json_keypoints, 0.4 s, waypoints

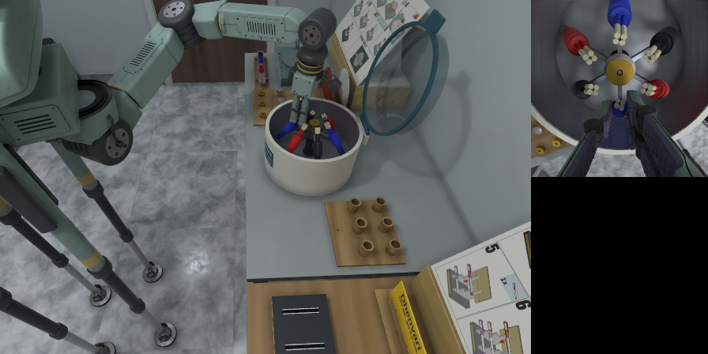R 734 -24 175, -4 5 -100, -73 -68 0, 18. Base. Camera 373 -624 732, 25 59 -77, 92 -38 1
{"arm": {"points": [738.7, -29.9, 294.3, 747.3, -11.5, 174.5, 719.9, -37.2, 174.5]}, "base": [0.0, 0.0, 0.000]}

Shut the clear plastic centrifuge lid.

{"arm": {"points": [751.5, -39.9, 378.3, 771.5, -28.3, 259.1, 745.5, -55.3, 258.0]}}
